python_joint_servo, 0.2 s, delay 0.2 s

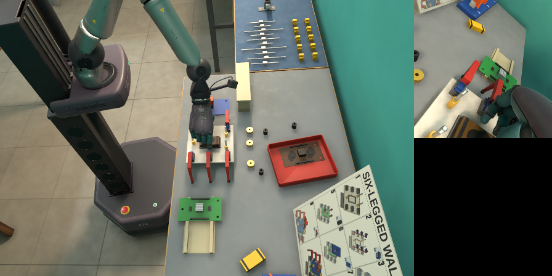R joints 0 40 -31 111 -35 29 107, 416 -282 77, 0 0 -100, -17 -99 0, 26, tips 15 18 124, 15 75 125, 7 44 74, -10 41 66, -22 39 59. Torso joints 680. Base. Camera 426 -919 972, -2 58 -81, 98 -13 -12
arm.servo_j([-0.004, 0.706, -0.548, 1.935, -0.616, 0.497, 1.869])
arm.gripper.move(0.026)
arm.move_thumb(0.015, 0.018, 0.124)
arm.move_index(0.015, 0.075, 0.125)
arm.move_middle(0.007, 0.044, 0.074)
arm.move_ring(-0.010, 0.041, 0.066)
arm.move_little(-0.022, 0.039, 0.059)
torso.move(0.680)
base.move(0.000, 0.000, 0.000)

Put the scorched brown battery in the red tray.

arm.servo_j([-0.002, 0.743, -0.548, 1.934, -0.630, 0.461, 1.906])
arm.gripper.move(0.027)
arm.move_index(0.015, 0.076, 0.125)
arm.move_ring(-0.010, 0.040, 0.066)
arm.move_little(-0.021, 0.039, 0.059)
torso.move(0.681)
